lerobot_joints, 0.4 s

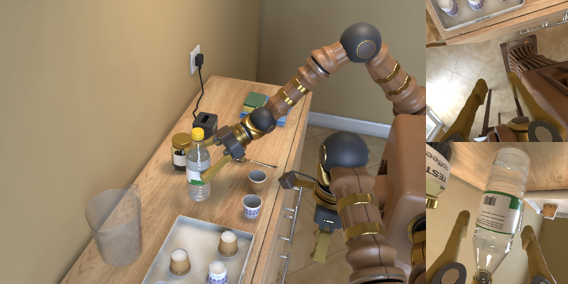R joints 143 -11 17 101 138 -30 26, 590 42 113, 67 62 -41, -68 73 0, 99. L joints 139 66 87 130 132 108 -110, 260 270 194, 0 0 -100, 0 -100 0, 39. Torso joints 210. Camera 297 794 789, 25 -76 -60, -95 -32 0
{"right_j1.pos": 142.8, "right_j2.pos": -10.8, "right_j3.pos": 17.2, "right_j4.pos": 100.8, "right_j5.pos": 138.0, "right_j6.pos": -30.3, "right_j7.pos": 25.6, "right_grip.pos": 99, "left_j1.pos": 139.3, "left_j2.pos": 66.3, "left_j3.pos": 86.5, "left_j4.pos": 129.7, "left_j5.pos": 132.3, "left_j6.pos": 107.6, "left_j7.pos": -110.4, "left_grip.pos": 39, "t1.pos": 210.4}

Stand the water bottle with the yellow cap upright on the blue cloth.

{"right_j1.pos": 142.9, "right_j2.pos": -10.8, "right_j3.pos": 17.2, "right_j4.pos": 100.8, "right_j5.pos": 137.9, "right_j6.pos": -30.1, "right_j7.pos": 25.7, "right_grip.pos": 85, "left_j1.pos": 139.3, "left_j2.pos": 66.3, "left_j3.pos": 86.5, "left_j4.pos": 129.7, "left_j5.pos": 132.3, "left_j6.pos": 107.6, "left_j7.pos": -110.4, "left_grip.pos": 39, "t1.pos": 210.4}
